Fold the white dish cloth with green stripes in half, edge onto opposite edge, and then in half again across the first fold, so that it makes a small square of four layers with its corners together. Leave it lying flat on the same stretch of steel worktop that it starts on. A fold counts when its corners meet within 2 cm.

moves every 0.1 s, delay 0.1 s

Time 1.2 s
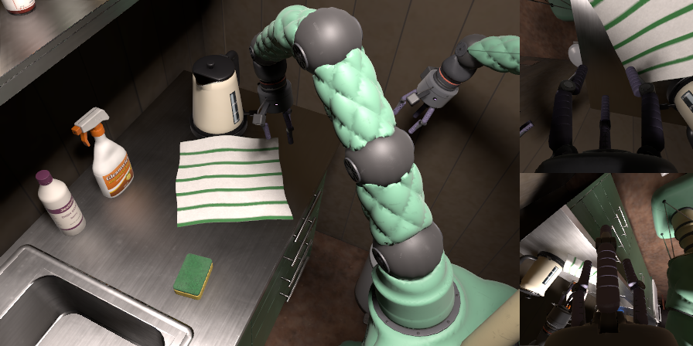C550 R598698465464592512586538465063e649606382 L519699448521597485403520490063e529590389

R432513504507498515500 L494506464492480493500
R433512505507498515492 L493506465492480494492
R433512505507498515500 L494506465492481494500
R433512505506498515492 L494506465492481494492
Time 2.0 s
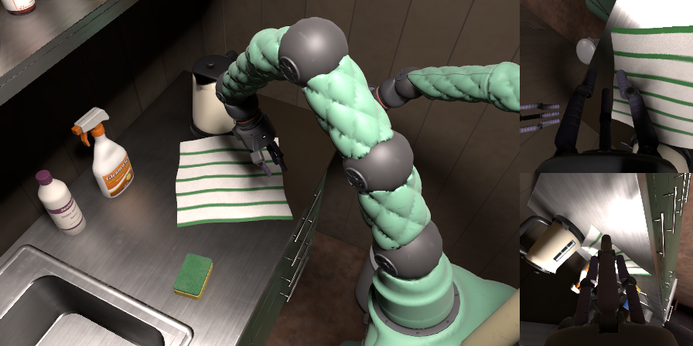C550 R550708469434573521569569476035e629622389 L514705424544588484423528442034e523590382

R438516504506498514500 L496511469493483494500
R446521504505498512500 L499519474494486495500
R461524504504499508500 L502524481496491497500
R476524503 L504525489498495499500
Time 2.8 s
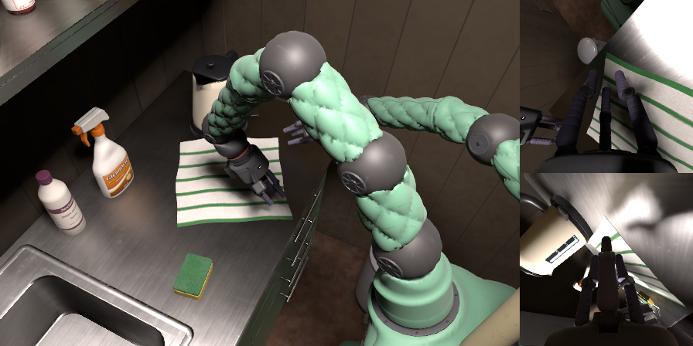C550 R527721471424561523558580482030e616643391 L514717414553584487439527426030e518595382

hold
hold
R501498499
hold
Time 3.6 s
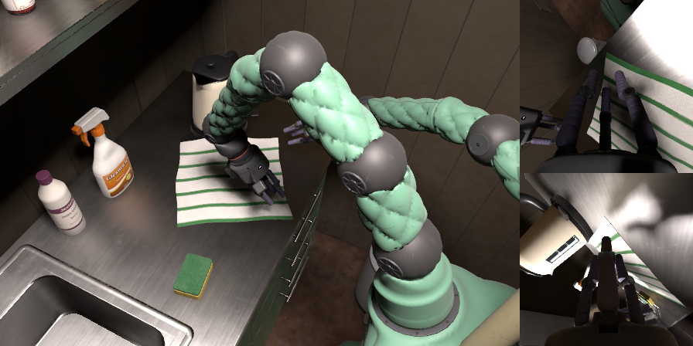C550 R528721471424560523557580482030e616643391 L514716414553584487438527426030e518595382

L500498498
L500498498
hold
R499499498 L501499498
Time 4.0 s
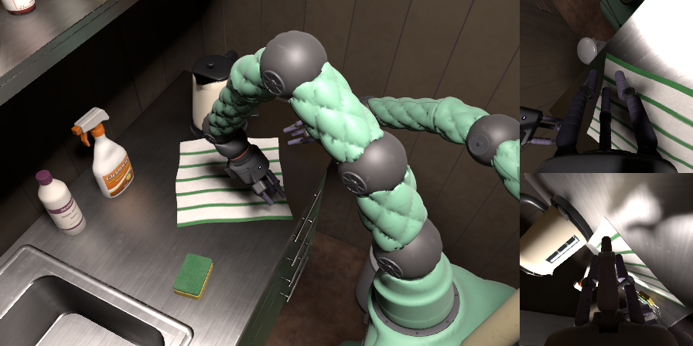C550 R527721471424560523557580482030e616643391 L514716414553584487438527426030e518595382

R494503500 L506505498
R487508503 L512514497500499500500
R478515507500501500500 L520524496
R472520509 L523531495500498500500
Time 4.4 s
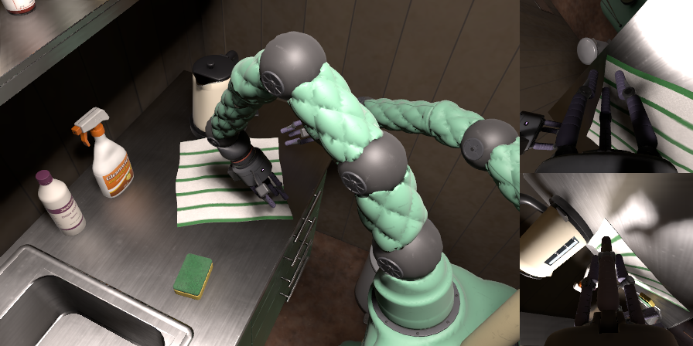C550 R523724473424560523557580482030e613650391 L517721414553584487439527425030e517597383

R474520508 L521529495
R480516505501501500500 L517524495
R488511503 L511516497
R493507500 L508510497
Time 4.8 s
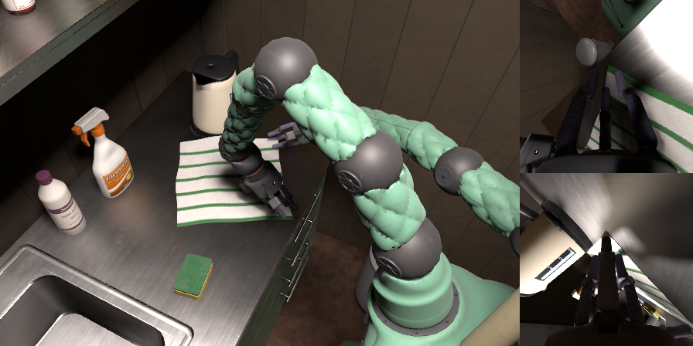C550 R515730476424560524558580481030e606668390 L523730413553584488440527425030e515601387

hold
hold
hold
hold
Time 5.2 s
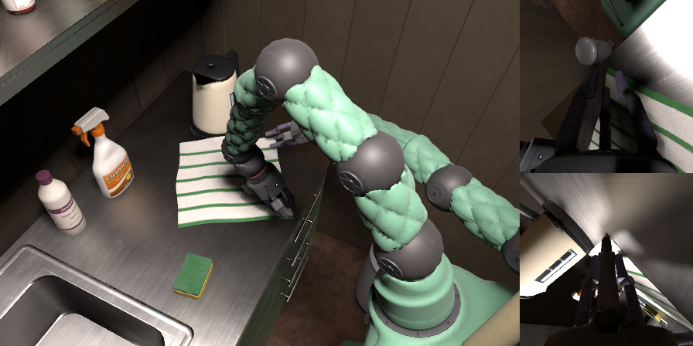C550 R514730477424560525557580482030e605676388 L524730413552584488440527425030e515601387

R500505496500500500493 L503505498500500499493
R501504496 L502504498
R501503495500500500485 L501504498500500499490
R502504495 L501504498499500500490
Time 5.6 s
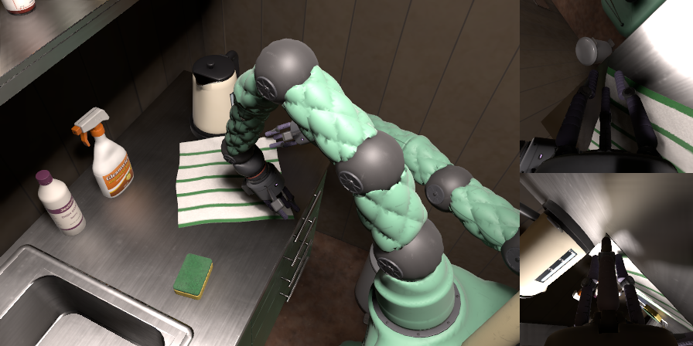C550 R514730476424560525557580482023e605674388 L524730413553584489440527425030e515601387

R502503496500500499486 L500505498499500500490
R503503497 L501504497499500500490
R502502497500500500491 L500505497500500500490
R502503496 L500505497500501500492
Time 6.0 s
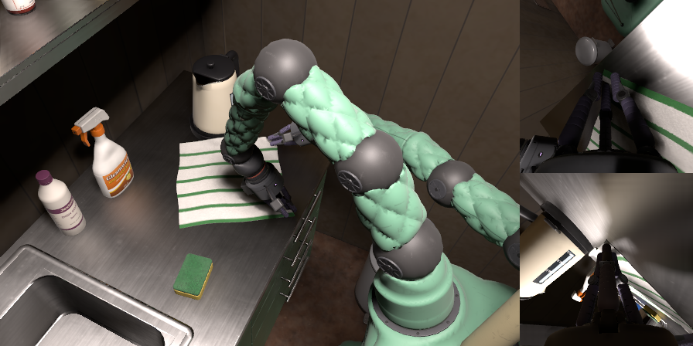C550 R515732476424560524557580482002e605673389 L523731413553584489440527424009e515602387

R502502496500500500500 L500504497
L500504497499500500495
hold
hold
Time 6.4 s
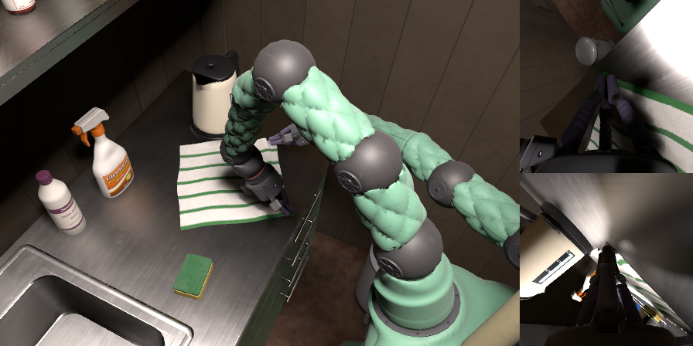C550 R515732476423560525557580482002e605673389 L523731413553584488440527425004e514602387

hold
R503497496 L501499496500501500500
R504492494500501499500 L501493494500502500500
R508483490500503500500 L501484490500503500500
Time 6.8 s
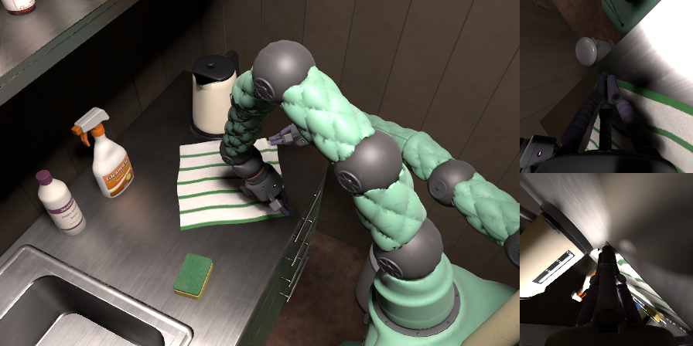C550 R515731476424560525557580482002e606669389 L523731412553584488440527425004e515602387

R512474485500505500500 L501476486500505500500
R518468478500507500500 L502471480500507500500
R522470474500508499500 L502472476500508500500
R521475476500507499500 L502476477500508500500
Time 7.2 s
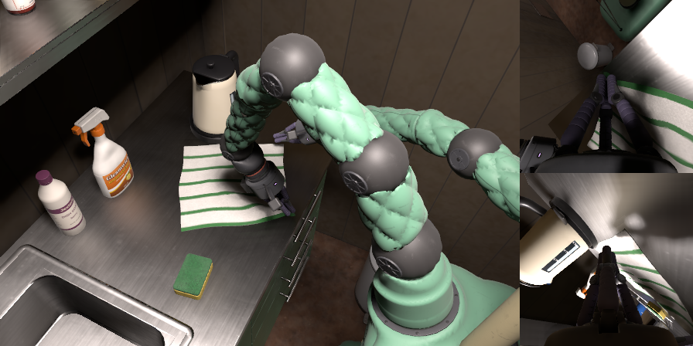C550 R520722471426559531555581478002e611644388 L523723407552584484435527429004e519595382

R517482481499506499500 L501481482500507500500
R510490488 L501489489
L500494495
R501498497
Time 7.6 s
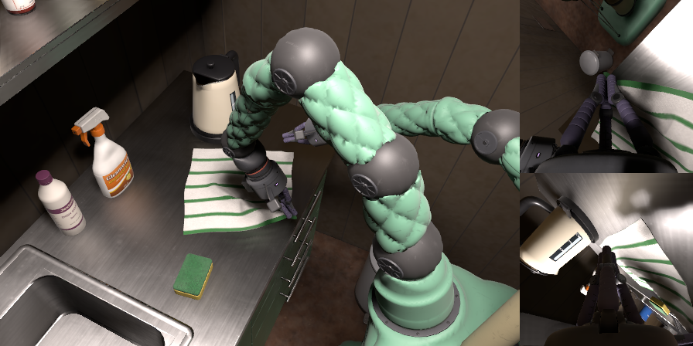C550 R524718466428560534554580474002e613635386 L524718402551584481430527434004e521591379

hold
hold
hold
hold
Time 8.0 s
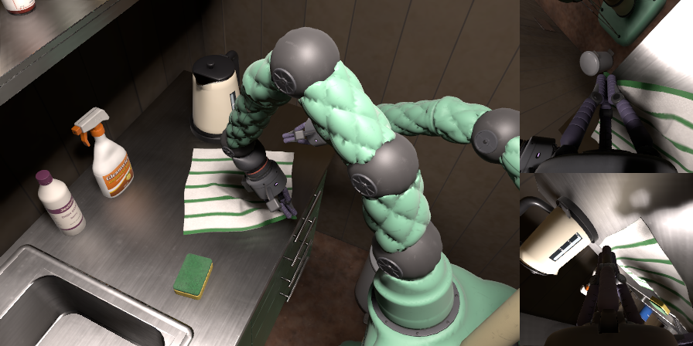C550 R524718466428560534554580474002e613634386 L524718402551584481430527434004e521591379

R501497498
R502496497
hold
hold
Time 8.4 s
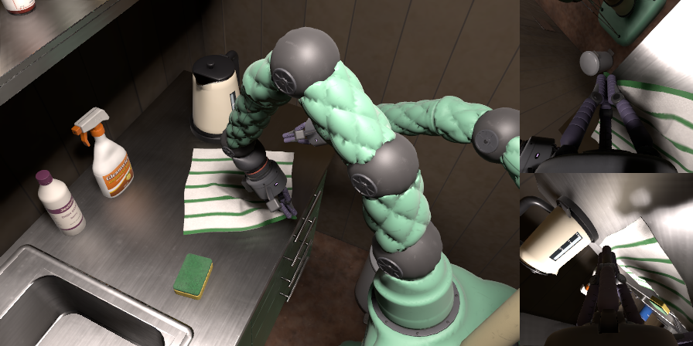C550 R524717466428560534554580474002e614634385 L524718402551584481430527434004e521591379

hold
hold
R501501496500497499528
R502504494500494497500
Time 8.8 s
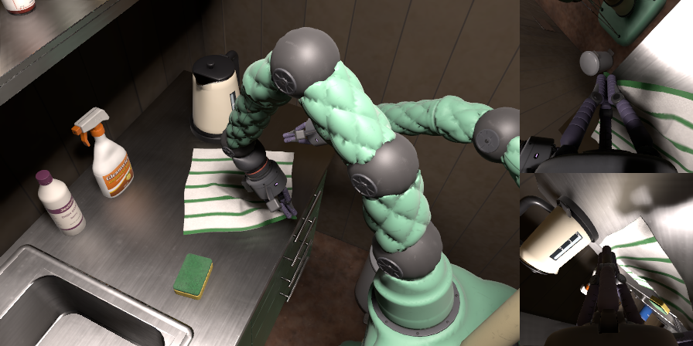C550 R524717465428560533555580474002e614634385 L524718402551584481430527434004e521591379

R504508492499489494500
R505511490498485492500
R507513489497483490500
R507514489497483490500
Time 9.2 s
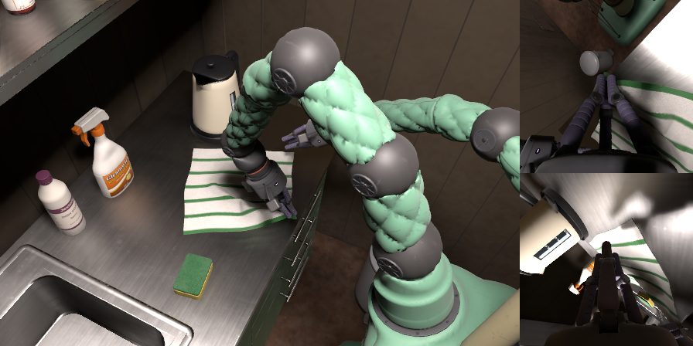C550 R526721463429567521565574483030e614637388 L524718402551584481430527434004e521591379

R506513491497484491500
R504514491498486492500
R501513494499490494500
R497513495
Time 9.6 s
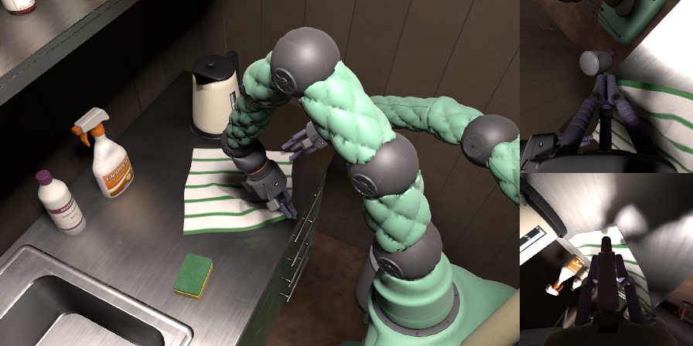C550 R527726461433574508574567492030e613642390 L524718402551584481430527434004e521591379

R495510497
R495508498500499500493
R498504499
R501502499500500500485
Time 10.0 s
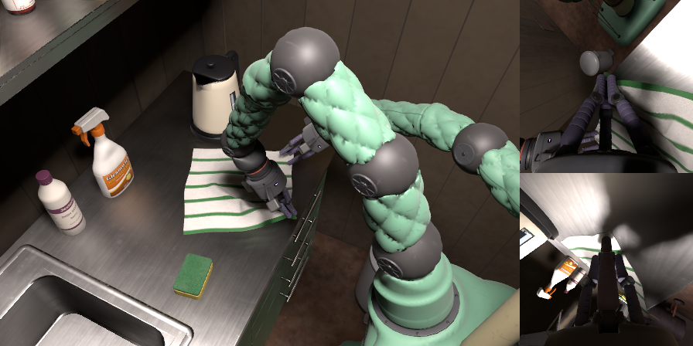C550 R525730460434575505575566494030e610648390 L524718402551584481430527434004e521591379

hold
R502503498500500500481
R502502498
R502501498500500500492
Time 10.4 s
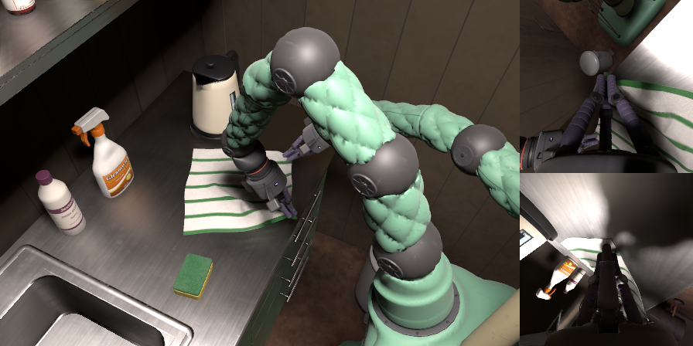C550 R526731460434575505575566494007e610649390 L524718402551584481430527434004e521591379

R502501497
R502501498
hold
hold
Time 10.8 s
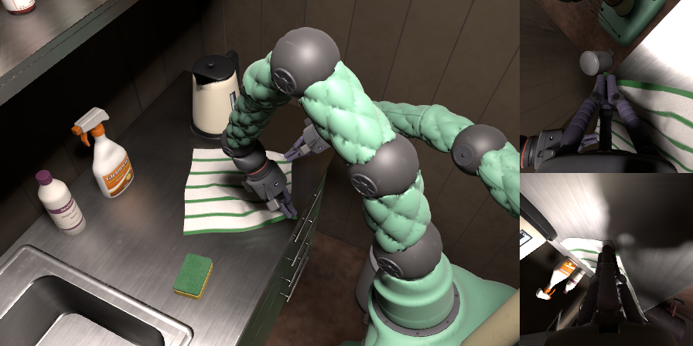C550 R526731460434575505575566494003e611649390 L524718402551584481430527434004e521591379

hold
hold
R502492497 L500496497500501500500
R504481496 L501494495500502500500
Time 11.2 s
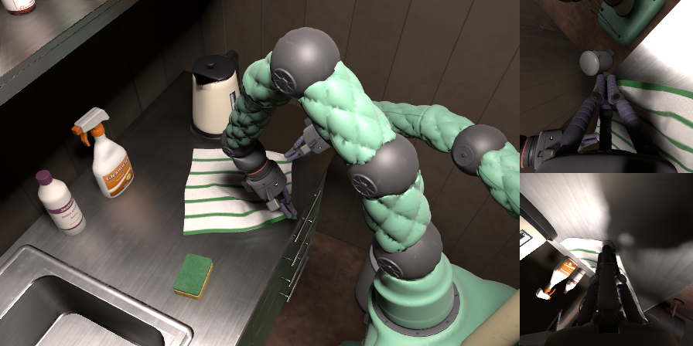C550 R526731460434575505575566494003e611649390 L524718402551584481430527434004e521591379

R505464495500499500500 L501491492500503500500
R506450495 L501488490500504500500
R509444491500500500500 L501480487500505500500
R512442487500502500500 L501472485500507500500
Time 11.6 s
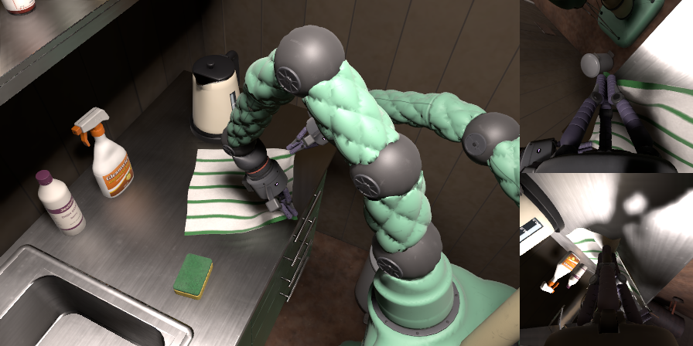C550 R528717459434575505575566494003e613636389 L524714399550584479428527437004e524589376

R516441482500505500500 L502461482499508500500
R519439478500507500500 L503452479499509500500
R521439475500509499500 L503446477499509500500
R522439473500509499500 L502444476500509500500
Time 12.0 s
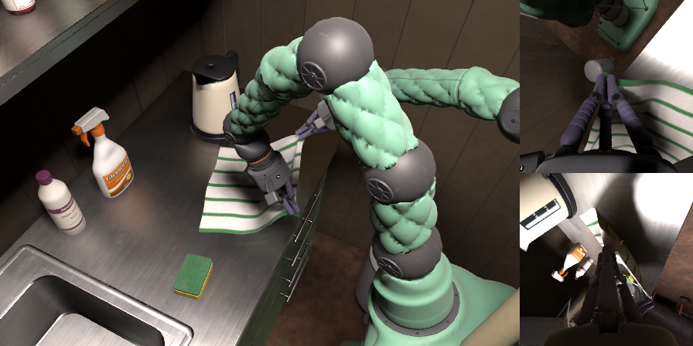C550 R534697452435575510574566489003e620614381 L524699393547584474421527444004e533580367

R522440472500509499500 L502444476500510499500
R523441471500510500500 L502444476499510499500
R524442471500510500500 L503444476499510499500
R524443469500510500500 L504445475499511500500
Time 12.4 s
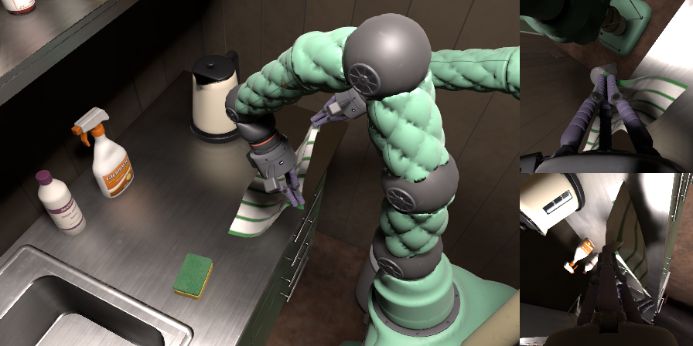C550 R542677443436575518572566480003e629595367 L525680385544584469416527454004e546573355

R525447468499511500500 L504448474499511500500
R525453467499511500500 L503454474499511499500
R523466470500510499500 L503467477499510499500
R519480475500508499500 L502480482499509499500
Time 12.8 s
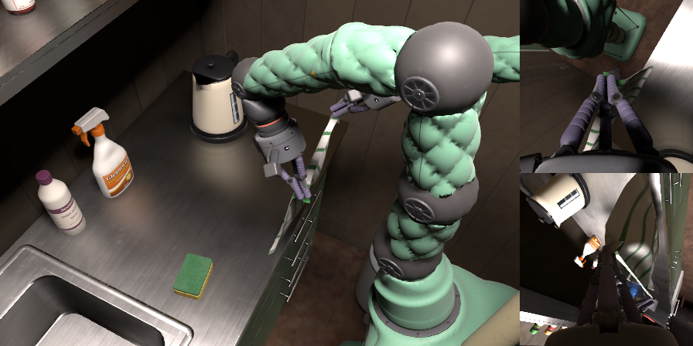C550 R550661433439575525569566472003e636585356 L526665378540584464411527464004e555570347

R512491485 L501491489
R505496493500503500500
hold
L501499498
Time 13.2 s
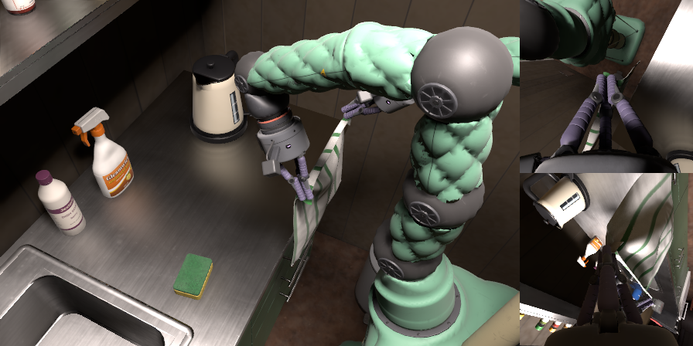C550 R553658428441575528568566468003e641580348 L526662375538584461409527469004e558569344

hold
R502498498500500500500
hold
hold
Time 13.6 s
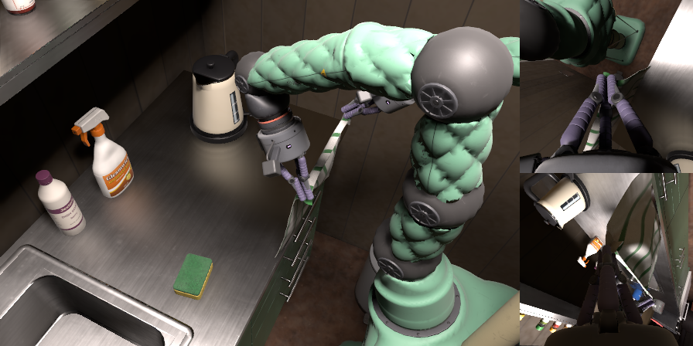C550 R553658428441575528568566467003e641579348 L527662374538584461409527469004e558569343

hold
hold
hold
hold
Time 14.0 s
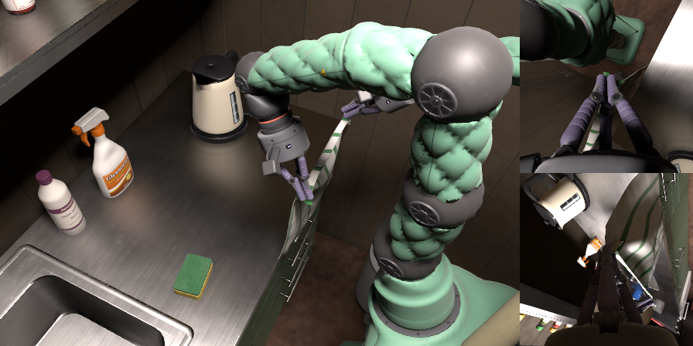C550 R553658428441575528568566467003e641579348 L527662374538584461409527469004e558569344

hold
hold
hold
hold
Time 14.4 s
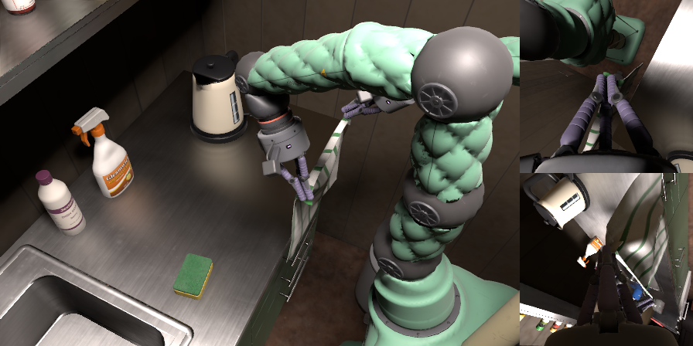C550 R553658428441575528568566467003e641579348 L527662374538584461409527469004e558569344

hold
hold
hold
hold
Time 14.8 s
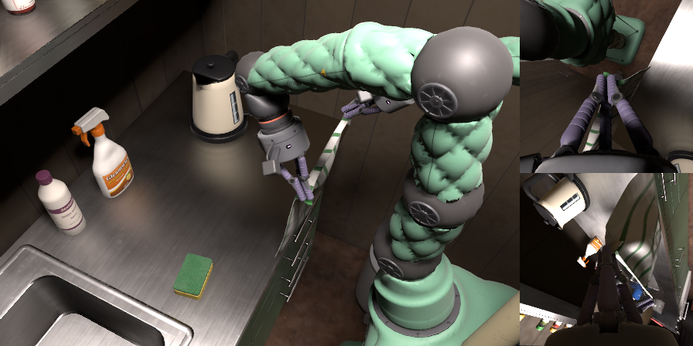C550 R553658428441575528568566467003e641579348 L527662374538584461409527469004e558569344

hold
hold
hold
hold
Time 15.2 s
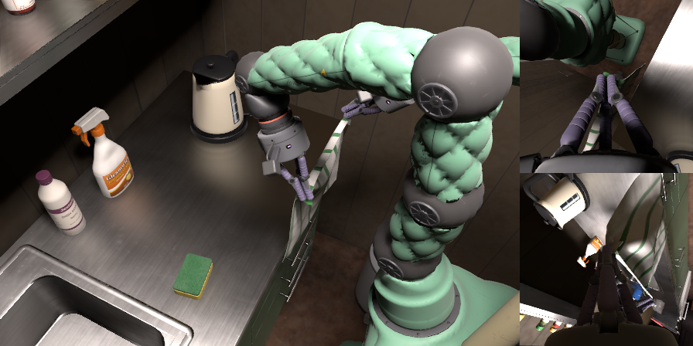C550 R553658428441575528568566467003e641579348 L527662374538584461409527469004e558569344

hold
hold
hold
hold
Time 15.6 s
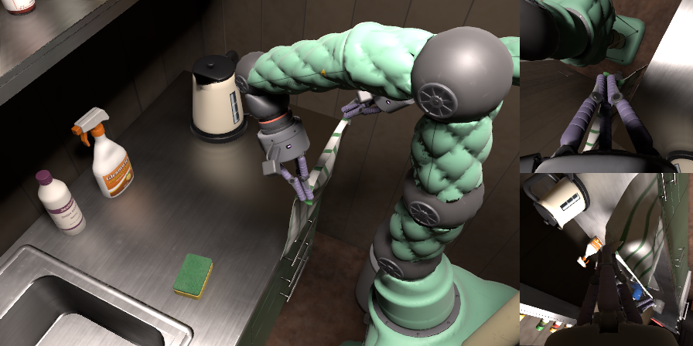C550 R553658428441575528568566467003e641579348 L527662374538584461409527469004e558569344

hold
hold
hold
hold
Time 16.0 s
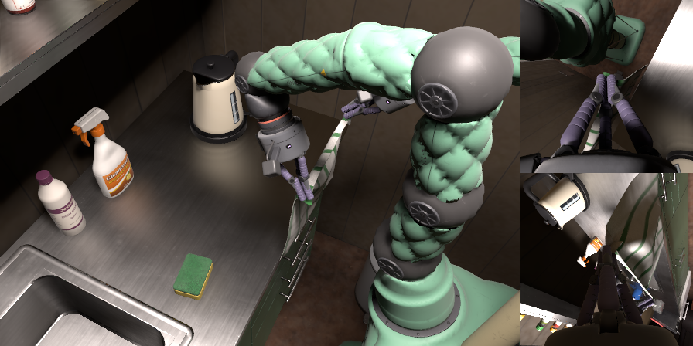C550 R553658428441575528568566467003e641579348 L527662374538584461409527469004e558569344

hold
hold
hold
hold
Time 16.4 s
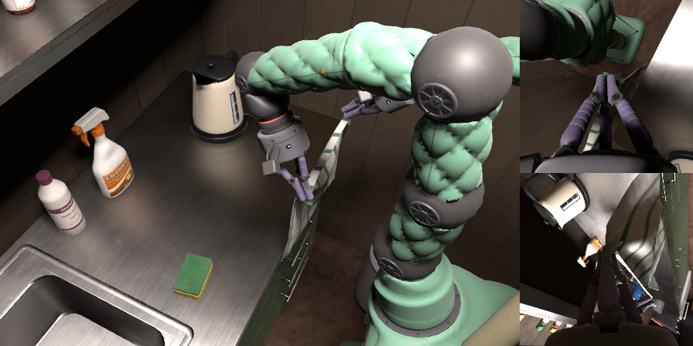C550 R553658428441575528568566467003e641579348 L527662374538584461409527469004e558569344

hold
hold
hold
hold
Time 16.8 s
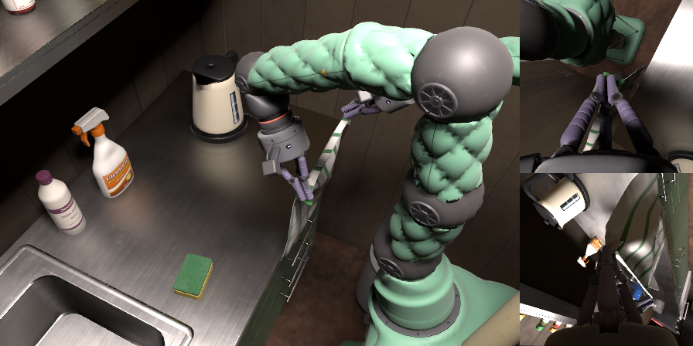C550 R553658428441575528568566467003e641579348 L527662374538584461409527469004e558569344

hold
hold
hold
hold
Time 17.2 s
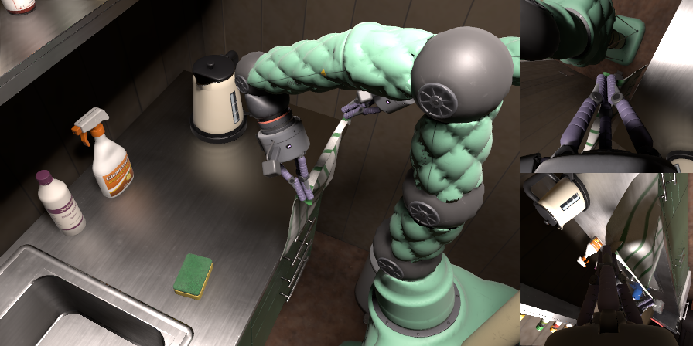C550 R553658428441575528568566467003e641579348 L527662374538584461409527469004e558569344

hold
R500507499 L499508498
R498517500 L497517499
R489525504 L490524503
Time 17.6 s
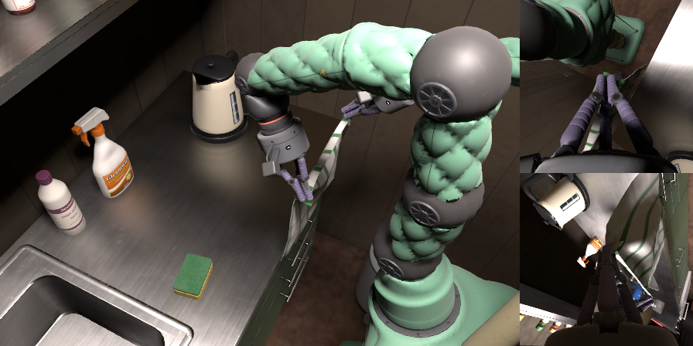C550 R553661428441575528568566467003e640580349 L526665374539584461409528469004e557570345

R478526510 L480525509
R464518517501499500500 L466519515500499501500
R454510521 L456511519
R448502524501498500500 L450503522500498501500
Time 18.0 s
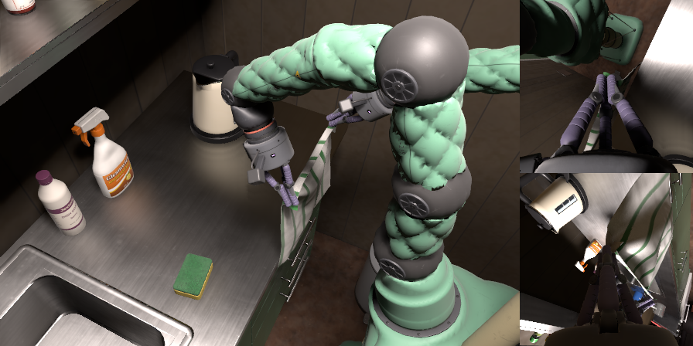C550 R542669434441576527569565468003e631586356 L516672379539583461409528468004e547572355

R446499524 L448500523
R446499525501499501500 L448499523
R447501524 L449501523
R452509522501500502500 L452510521
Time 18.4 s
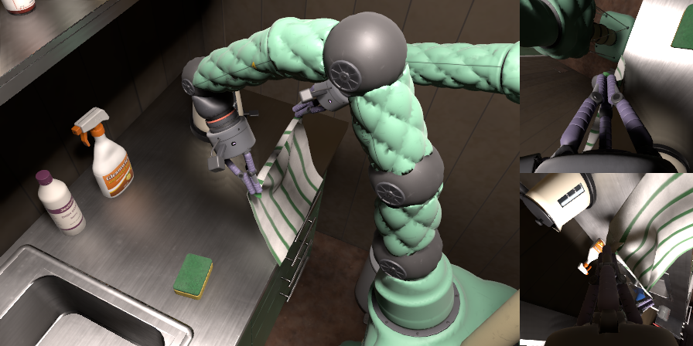C550 R523669443440576526569565469003e616598364 L498673388540583462410528467004e534578365

R458519519502501503500 L456520519
R464531516502502504500 L460531517500501501500
R469537515503503505500 L463538516501502501500
R471542513503503505500 L465541515501503501500
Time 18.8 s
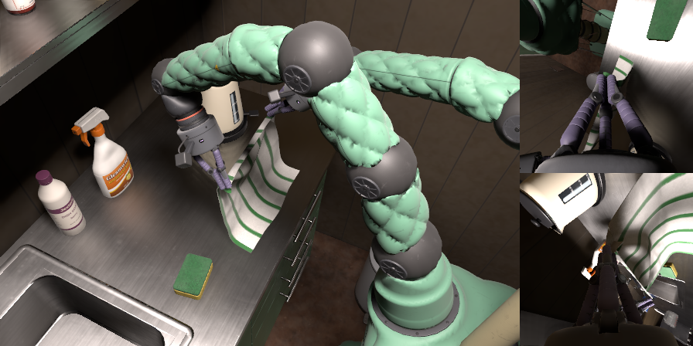C550 R509679449438574528567568469003e605611370 L483683395539583461410528467004e521588374

R472543513503503505500 L465543515501503501500
R472543513503503505500 L466543515500503501500
R474542512502503505500 L468542514500503501500
R483538507 L479538510500503501500
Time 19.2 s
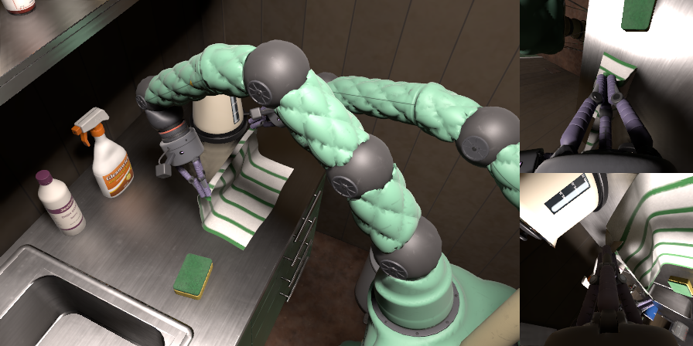C550 R498695454436570532562572469003e597627374 L470698401538583460409528470004e509601382

R496532501501502500500 L492532503
R516522492499501497500 L514522492
R533515484498501494500 L531513483
R544512478497500494500 L542510478
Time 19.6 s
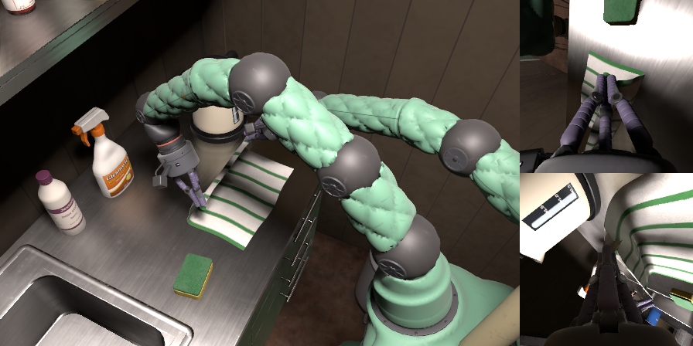C550 R501705453437571532563570467003e597629375 L472708400537584459408527472004e508604383

R546513477497500495500 L544510478
R539513480498500496500 L538511481
R530511485 L529508485
R518506490499500498500 L517504490
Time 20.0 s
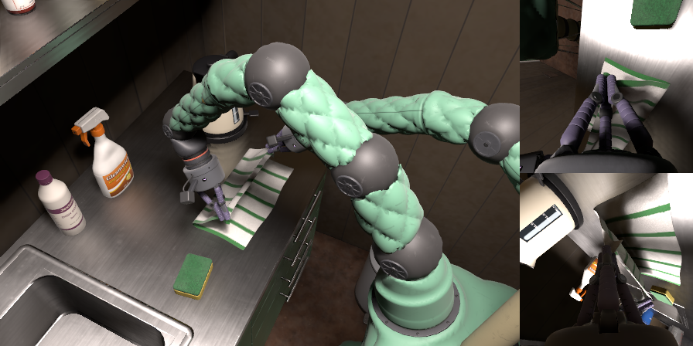C550 R513709447441574531566567466003e603621374 L485712394536584460408527472004e512599381

Re502495503
hold
hold
hold
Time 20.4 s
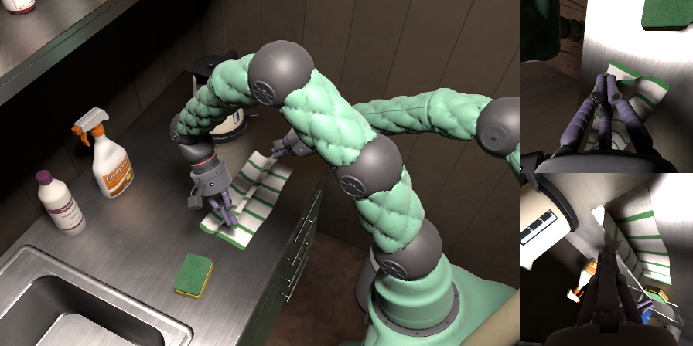C550 R516711445442575530567566465003e605618374 L488713393537584460408527472004e513597380

hold
R500498499 L500498499
R493495503501500501500 L493495502
R484490507 L484492507
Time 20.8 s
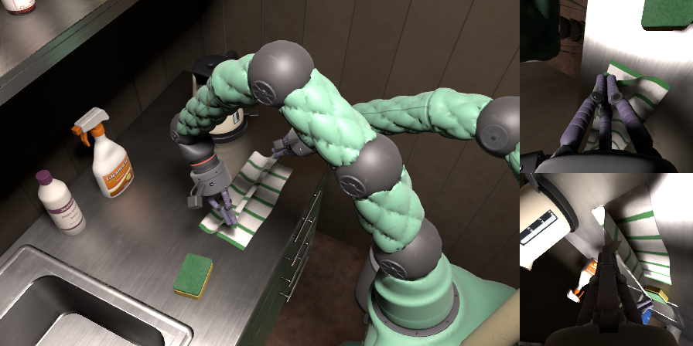C550 R516710446441575530567566465003e605619374 L487712393537584460408527472004e513598380

R471484513502500502500 L471486513
R462480518503500504500 L462483517
R457482520504499507500 L457485519
R457486520505499510500 L458489519500499500500
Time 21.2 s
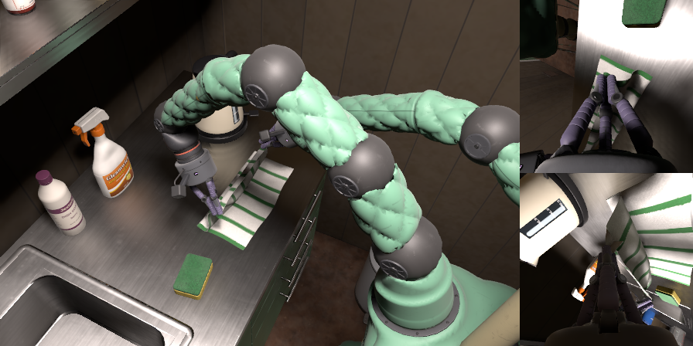C550 R504705452438572531564569467004e598626375 L475708399537584460408527472004e509602382

R462492518506500512500 L462495517
R470498514506500512500 L470499514
R489502505503500505500 L488502504
R508504495499500497500 L508504494
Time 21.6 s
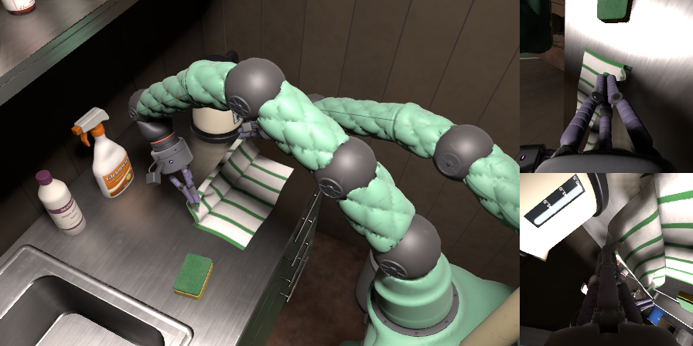C550 R493704457431563535556577471004e594636376 L464707404538584460408527471004e504609385

R527506487496501491500 L526506485
R537511481495501489500 L536509481
R541518479495501490500 L539514480500501500500
R540523481496500492500 L538519481
